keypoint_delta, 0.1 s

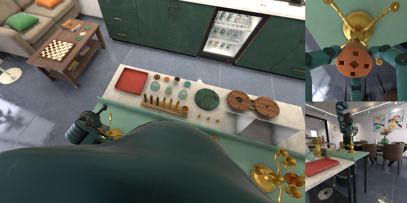R -280 674 192, -3 100 5, 35 6 -93, 53, tips 0 -36 152, 28 16 152, -31 18 152. Base. Camera 1719, 0 89 46, 100 0 0

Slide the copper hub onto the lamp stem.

R498504502507501487497499514t500517495i482487492m522490491 B500500500
